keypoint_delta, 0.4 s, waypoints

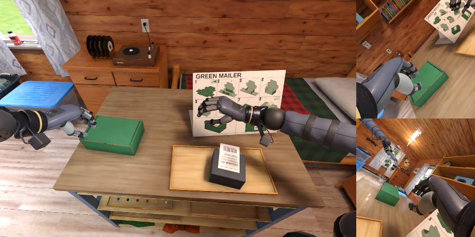R 95 415 404, -73 64 22, -62 -77 19, 30, tips 15 25 124, 21 69 125, 4 69 125, -12 70 121, -28 72 109. L -301 410 346, 12 97 23, -44 26 -86, 20, tips 15 -29 124, 21 -64 126, 4 -64 126, -12 -65 122, -27 -67 109. Base. Head -12 46. Camera 632, 0 72 69, 100 0 0

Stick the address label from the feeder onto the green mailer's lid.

R655570476470480476474464464t500500500i500500500m500500500r500500500l500500500 L500500500499501496503498504t500500500i500500499m500500500r500499500l500500500 B500500500
